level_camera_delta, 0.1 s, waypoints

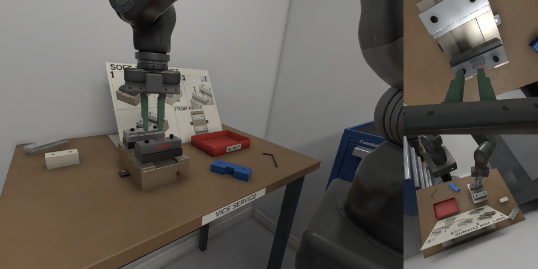R -102 127 440, 0 100 0, 96 0 29, 20. Camera 265, 2 31 95, 100 -7 0

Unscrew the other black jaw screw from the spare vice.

R490505490500543500500
